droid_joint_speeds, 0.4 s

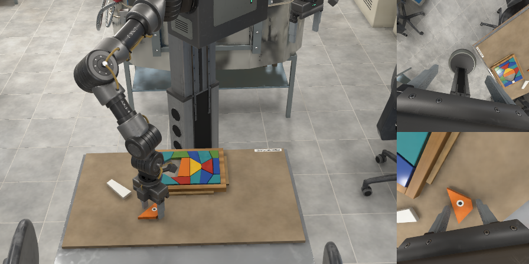R joints 70 72 -119 89 -42 -5 -173, 352 -576 35, 0 0 -100, 99 16 0, 60. L joints 134 12 -110 126 -55 29 -154, 379 79 437, 0 0 -100, 0 -100 0, 110. Torso joints 937. Base. Camera 1272 -1156 1172, -60 51 -61, 66 75 -2

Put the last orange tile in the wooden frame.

[-0.01, -0.01, 0.00, -0.02, 0.01, 0.02, -0.01, 0.79, 0.00, 0.00, 0.00, -0.01, 0.00, 0.00, 0.00, 0.00, 0.000, 0.000, 0.000, 0.000]
